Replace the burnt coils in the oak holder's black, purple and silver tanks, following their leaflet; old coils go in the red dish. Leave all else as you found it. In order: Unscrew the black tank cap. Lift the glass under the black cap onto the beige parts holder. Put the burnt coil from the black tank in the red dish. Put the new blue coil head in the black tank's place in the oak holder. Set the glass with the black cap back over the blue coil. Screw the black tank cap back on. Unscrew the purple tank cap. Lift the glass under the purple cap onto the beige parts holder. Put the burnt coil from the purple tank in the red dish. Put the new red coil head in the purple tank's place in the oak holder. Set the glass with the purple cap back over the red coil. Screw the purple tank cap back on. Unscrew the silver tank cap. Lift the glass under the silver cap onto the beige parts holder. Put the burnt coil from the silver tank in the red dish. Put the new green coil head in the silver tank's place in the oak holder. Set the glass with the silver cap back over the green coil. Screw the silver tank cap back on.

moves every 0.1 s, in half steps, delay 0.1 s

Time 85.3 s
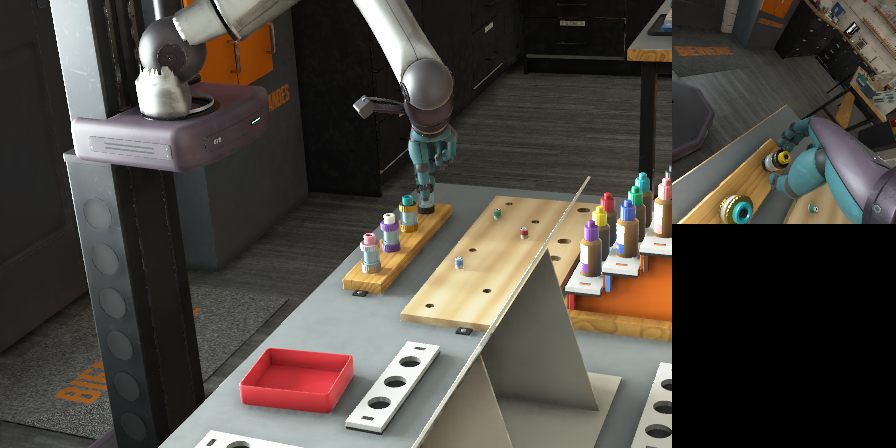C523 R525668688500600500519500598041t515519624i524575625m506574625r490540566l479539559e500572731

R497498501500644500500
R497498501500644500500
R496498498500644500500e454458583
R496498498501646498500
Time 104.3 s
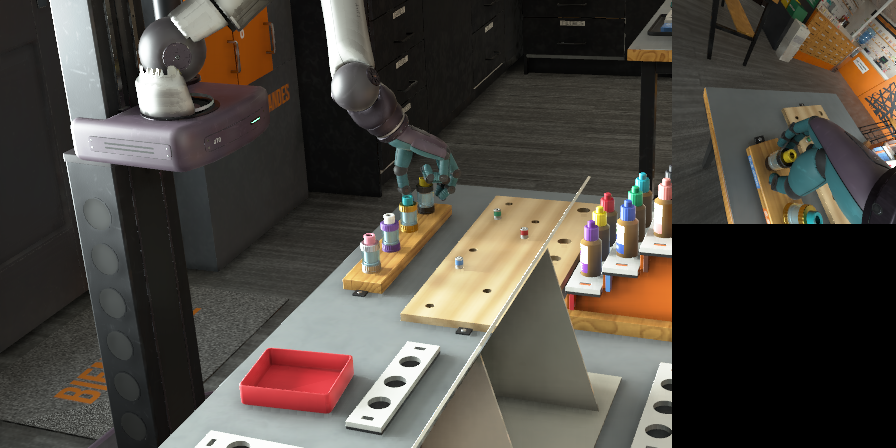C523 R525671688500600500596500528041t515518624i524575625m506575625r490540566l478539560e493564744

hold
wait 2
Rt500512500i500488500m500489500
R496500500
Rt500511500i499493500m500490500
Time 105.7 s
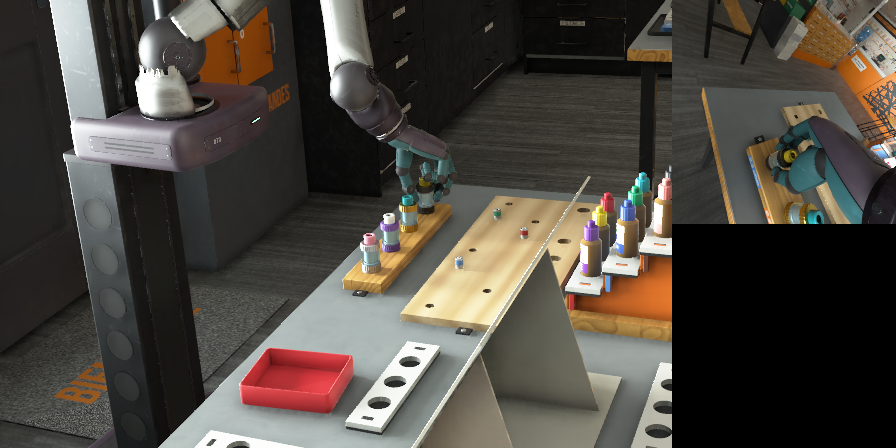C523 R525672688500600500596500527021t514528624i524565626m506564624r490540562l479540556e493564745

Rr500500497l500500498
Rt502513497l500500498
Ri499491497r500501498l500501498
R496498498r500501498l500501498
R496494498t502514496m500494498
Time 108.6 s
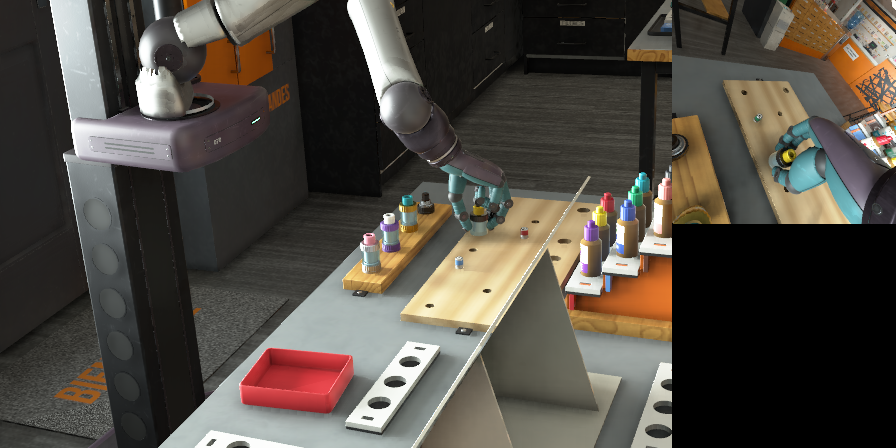C523 R544675659499600500598501520020t515529624i524564626m506564625r489542556l478542551e502577723

R498504499499500497500
hold
hold
hold
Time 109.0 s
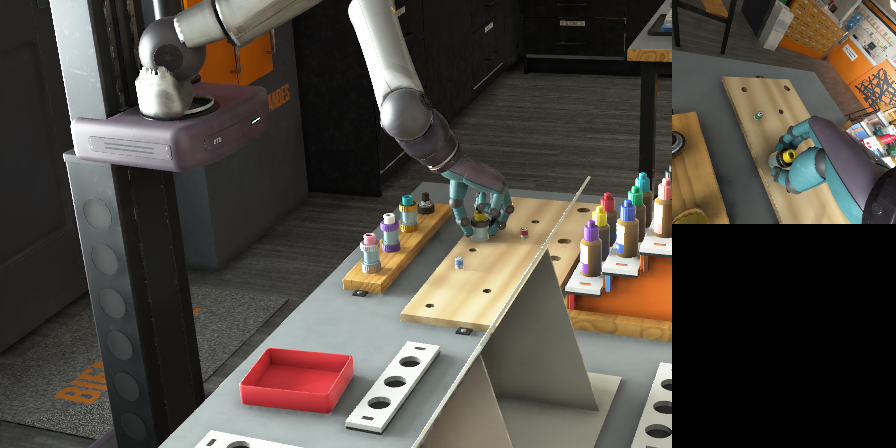C523 R544676659500600500598500520020t515529624i524564625m506564625r489542556l478542551e502578723

hold
R498498499t501508498i499495499m500497499
Rt500501500i500500501m500499500
Rt500498500i500502500m500502500
R498494499t500496500i500504500m500504500
R498474499t500492500i500509499m500509500r500499502l500499502
R496450500r501497503l500499504e490478513
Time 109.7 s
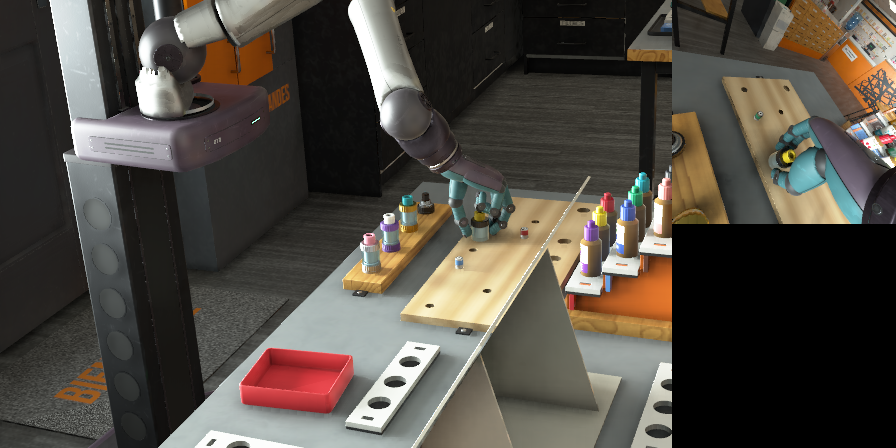C523 R544676659500600500598500520028t514525624i524568626m506567625r489542556l478541551e502578723

R494428504t500496500r500499506l500499503
R487420514500502500500i499501500r500500504l501498503
R467432544500508500500r500500502l501498503
R443456578500514500500r500500502l501499503
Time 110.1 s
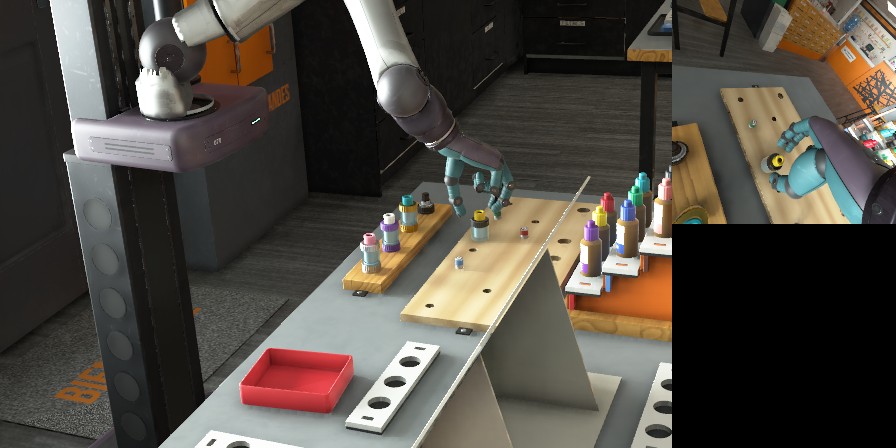C523 R543666660500600500598500519039t514520624i524574625m506574625r490541562l478539556e500573725

R422480606502520501500r500500502e452440603
R416496616502522501500r500500502l501500502e446448607
R419506608502520501500t501501500r500500502e447458599
R429514595499518502500r500500502e450468583
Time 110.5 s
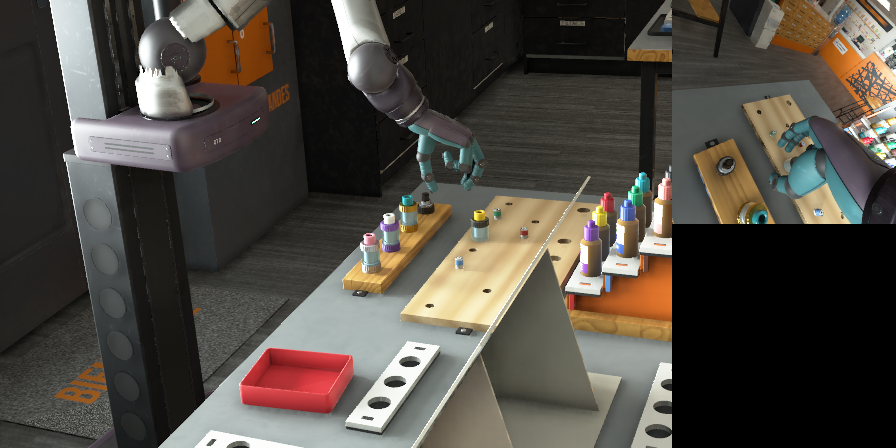C523 R533662676500600500600500509039t514519624i523574625m506574625r490540564l479538559e493563739

R447526570499512502500l500501501e470488559
R464538547499508502500e490506537
R480544526e510522517
R491542511
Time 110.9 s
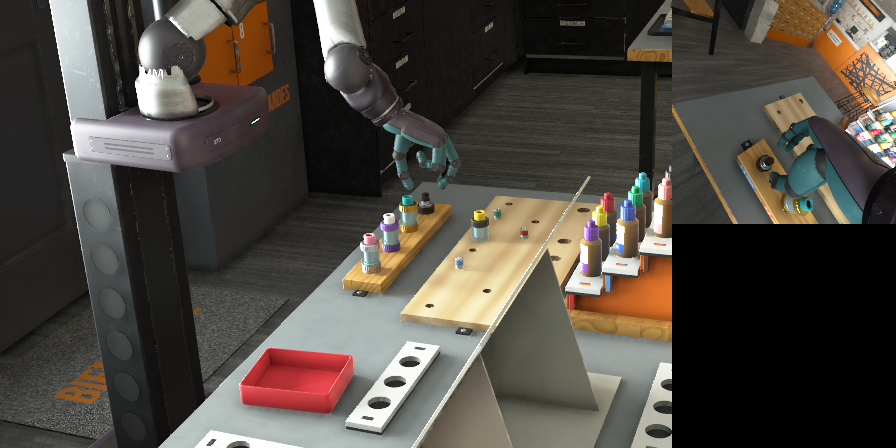C523 R525666687500600500600500502039t515520624i523574625m506574625r490540566l479539560e487560751

R496528505
hold
R498504499
hold
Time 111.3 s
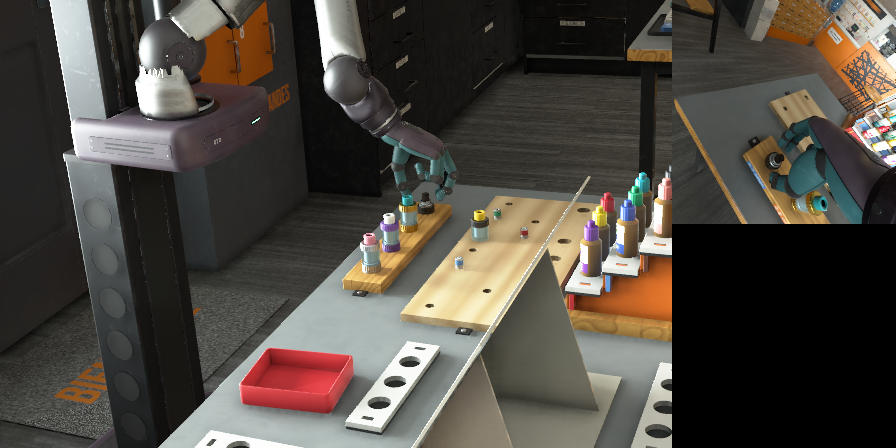C523 R524671688500600500600500502039t515520624i523574625m506574625r490540566l479539560e489563751

R498500499
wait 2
Rt500512500i500488500m500489500
hold
Rt500511500i500487500m500488500
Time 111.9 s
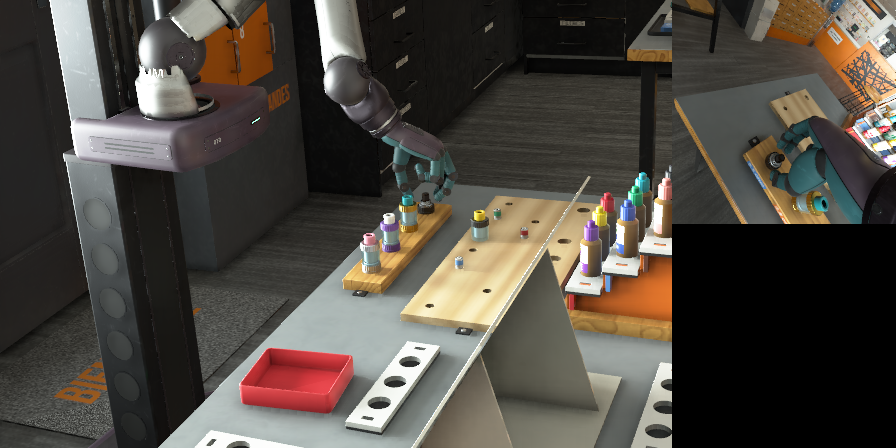C523 R524671688500600500600500502026t515526624i524567626m506568625r490540566l479539560e490563751

Rt500504500i500494500m500495500
Rt500503500i500495500m500495500
Rt500504500m500496500
Rt500502499i500498499m500499499
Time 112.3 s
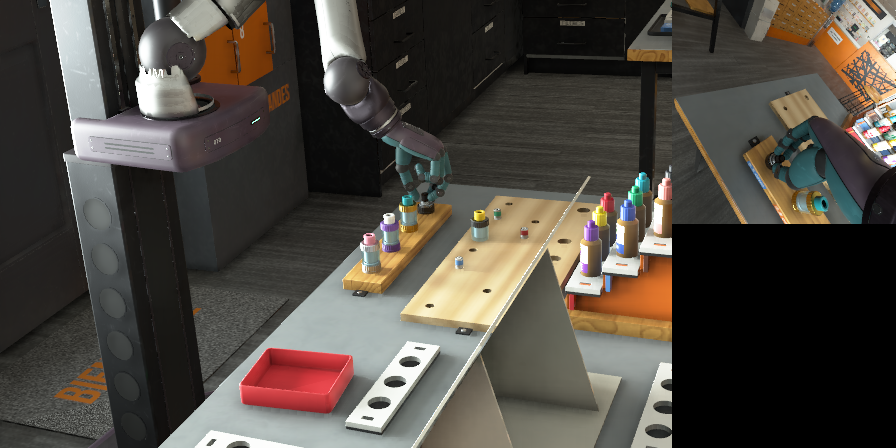C523 R524671688500600500600500502010t515534624i524558626m506559625r490540566l479539560e490563751

Rt500506498i499496498m500497498r500500499l500500498
R496488500t501511496i499494498m500495497r500500497
R496468498t501509497l501500497
R491446491501504498500i499494498r500500497
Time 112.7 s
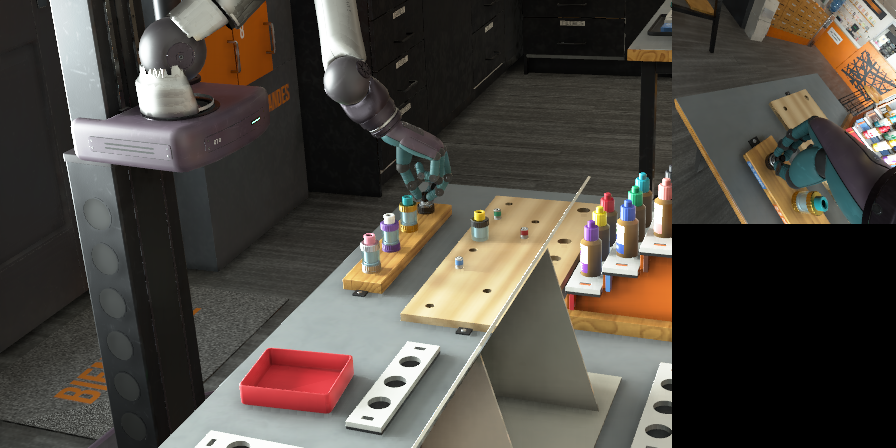C523 R524670688500600500600500502004t515538623i524556625m506558624r490540564l479539558e489563751

R481432478501506498500m500495498r500500497l501501497e465454500
R459436453500516500500r500500497
R433456420500526500500r500500497l500500498
R408478391500536500500r500501497l500500498e513490440
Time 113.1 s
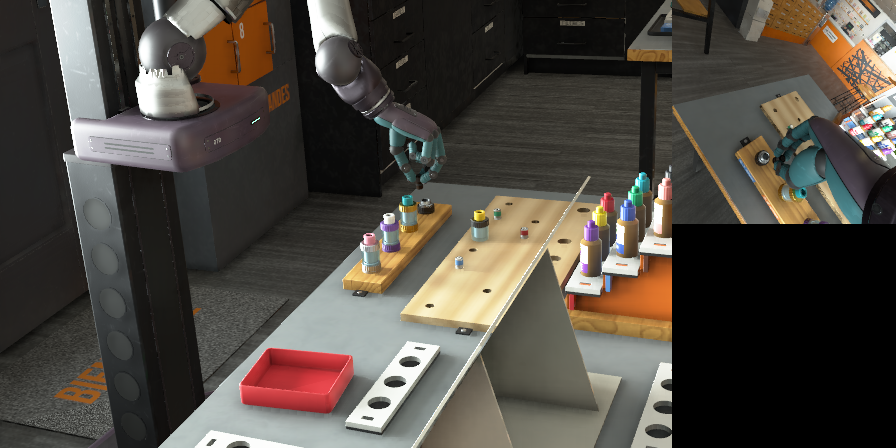C523 R521661684500600500600500497004t516537623i524555625m507557624r490540560l479540555e485557751

R393494371500542500500e529504419
R387498364500544500500r500501498l500501498e535512406
R385498359500546500500e534516395
R390498355500548500500e531520387
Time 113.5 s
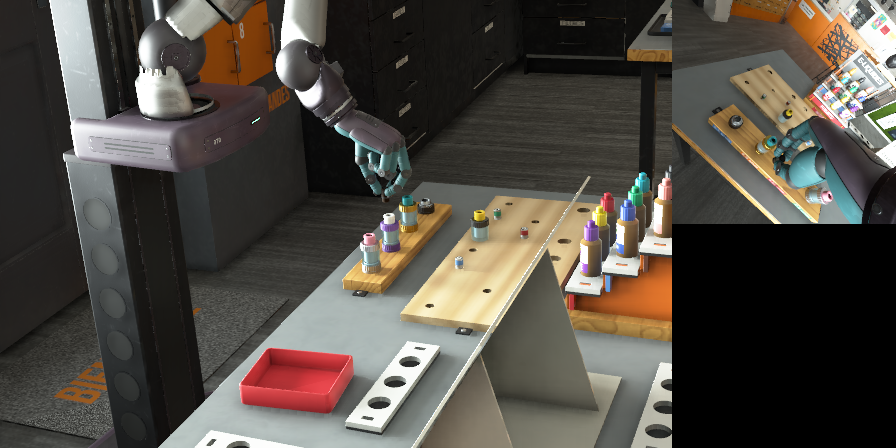C523 R505659664500600500597500475004t516537623i524555625m507557624r490541557l479541552e487556740

R397498347500548500500r499501499l500501499e528526379
R411498342500548500500e522532376
R419500337500548500500e519538375
R432500334499548502500e512542379
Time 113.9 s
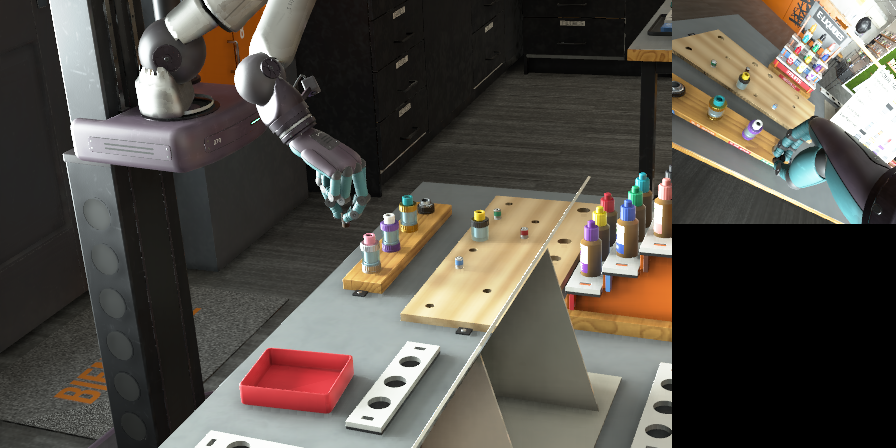C523 R489659641500600500587500451004t516537623i524555625m507557624r490542556l478542551e492559721

R442502330499548502500t501510497m499495498r500501499e506546382
R451504329499548502500t501512496i499494498m499494498e500550386
R456508329498548499500t501513495i498493497m499493497e496556391
R458510328498548499500e493560394
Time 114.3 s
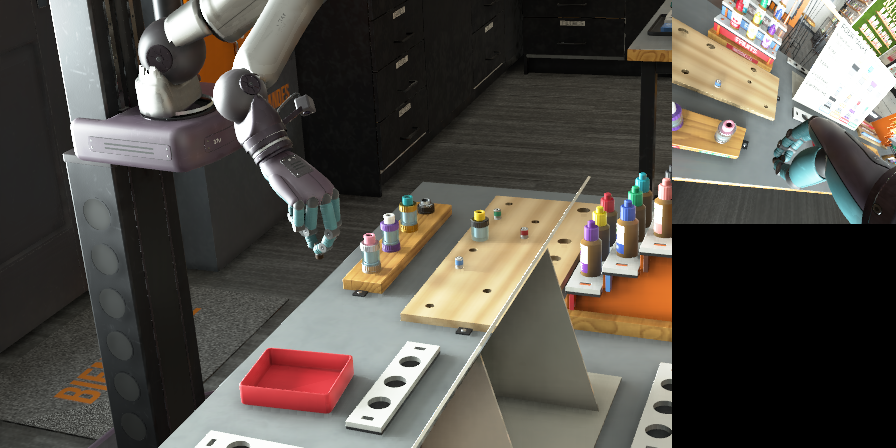C523 R479660611500600501569501428002t515538623i524555625m506557624r490543556l478542551e493568697

R459508326498548499500i498493498e486564393
R461508332498546499500m500493497e480564397
R463508341498544499500e476564406
R468508356497540501500
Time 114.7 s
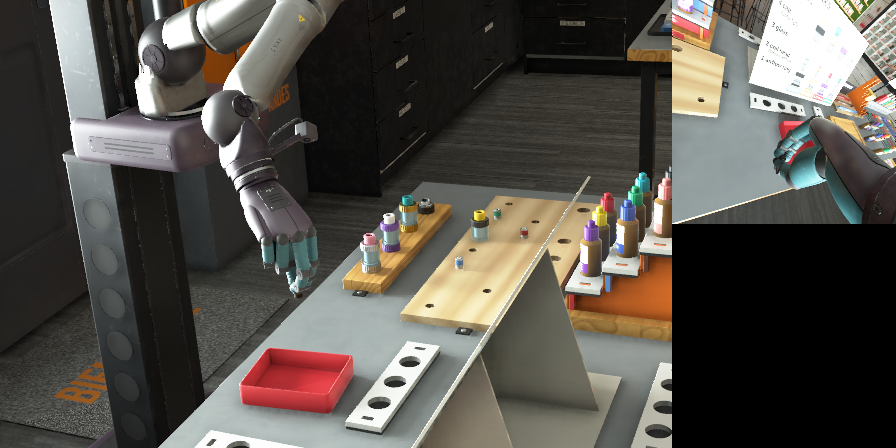C523 R474661587500600501551501414002t515539623i523555625m506557624r490543556l478542551e491575684

R471508373497536501500
R478512396497528501500
R484522423498522499500
R491524452
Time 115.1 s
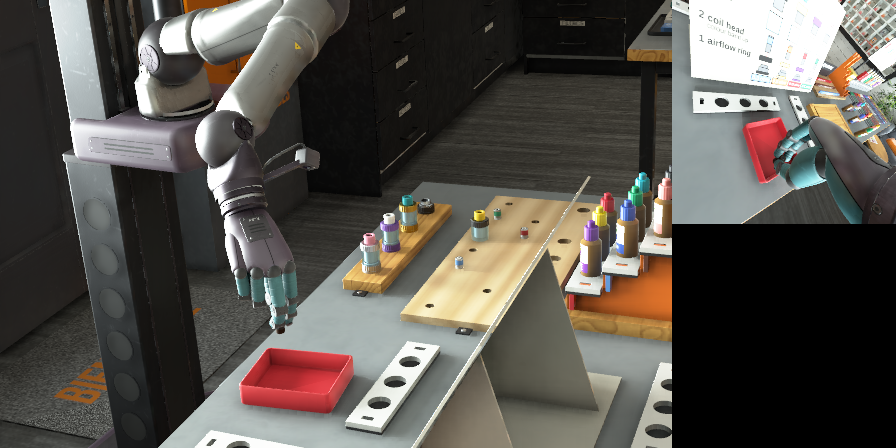C523 R469663567500600501534501406002t515538623i523554625m506557624r490543556l478542551e486585671

R495518476
hold
hold
hold
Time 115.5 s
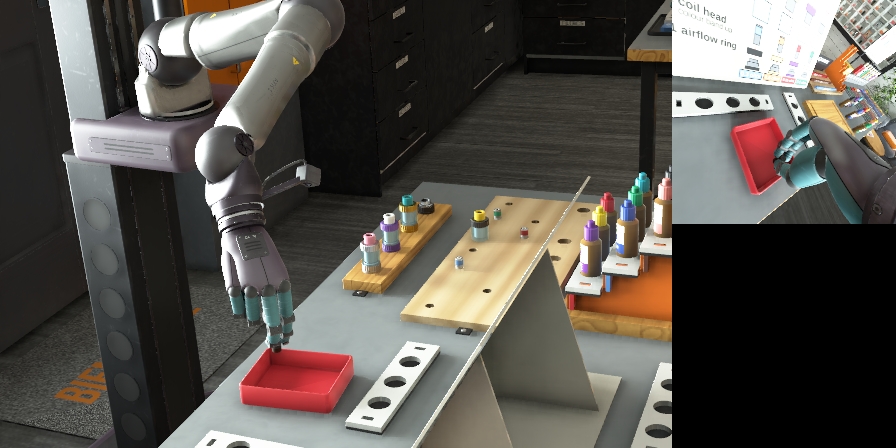C523 R468666562500600501530501405002t515538623i523554625m506557624r490543556l478542551e484589667

hold
hold
hold
R500498504
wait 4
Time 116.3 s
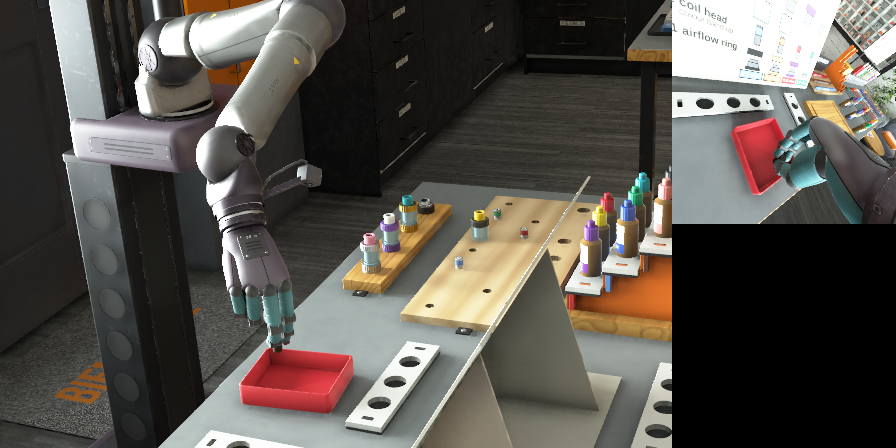C523 R468666563500600500530500405002t515538623i523554625m506557624r490543556l478542551e485589667

R499516502
R499536502
R497550501
R497552501t501511497i499492497
R498544499
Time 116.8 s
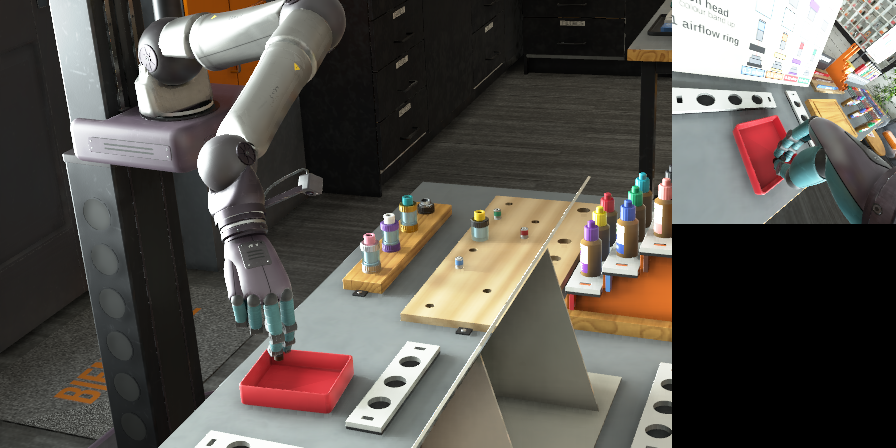C523 R468670563500600501530501405002t515538623i523554625m506557624r490543556l478542551e485591667

R500534500t501512496m500492497
R500520500t500507498i499497499m500494498
Rt500505498m500495498
Rt500504499i499498499m500496498
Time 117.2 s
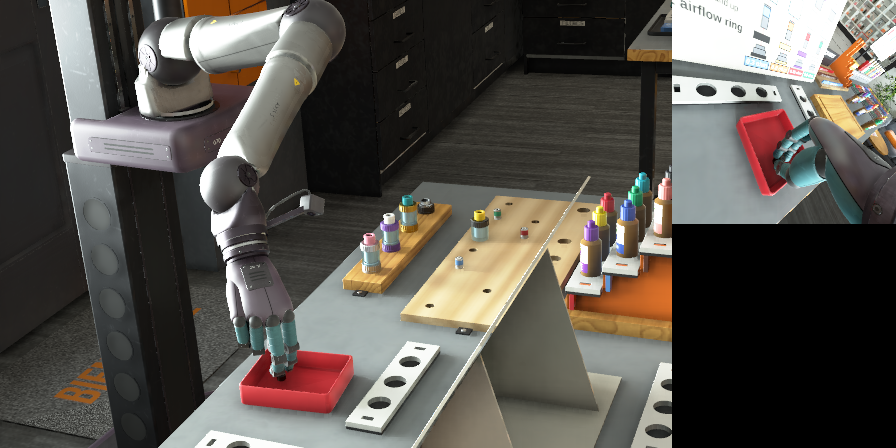C523 R468677562500600501530501405002t515538623i524553625m506557625r490543556l478542551e484594665

Rt500503499i499499499m500497498
Rr500500501
Rt500505499m500496499l501499501
Rt500508498i499497499m500495498
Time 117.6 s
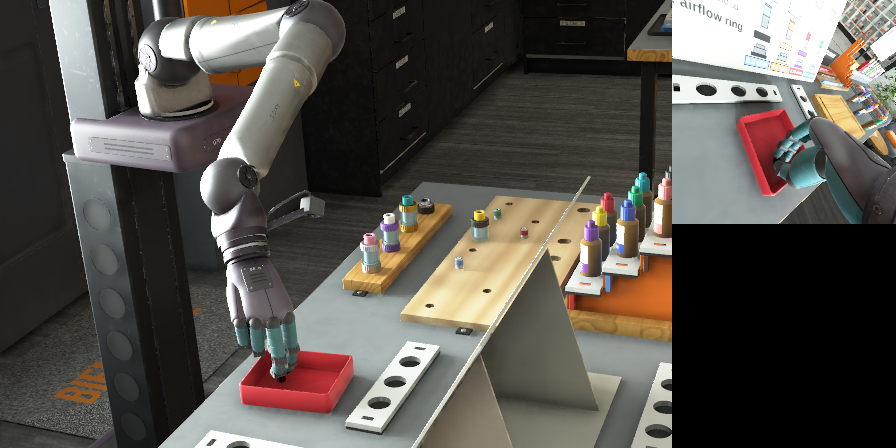C523 R468677562500600500530500405003t515537624i524553624m506557624r490543556l478542551e484594665

Rt500506498m500496498l501500500
Rt500502499i500499500m500499499l500501499
R497498501t500498500i500501500m500501500
Rt500496500i500503500m500503500
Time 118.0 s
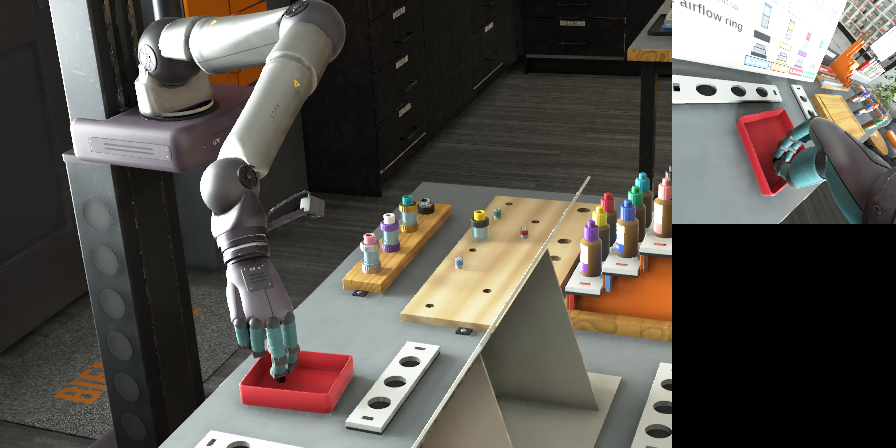C523 R468677562500600500530500405003t515537624i524554625m506557625r490543557l479542551e484594665

R497494501t500495500i500506500m500505500
R501474503t500492500i501512500m500509500r500500502l500498503
R507454510500498500500i500509501m500506501r500497504l500499503
R533448534498488499500r500498506l501498505e521468536
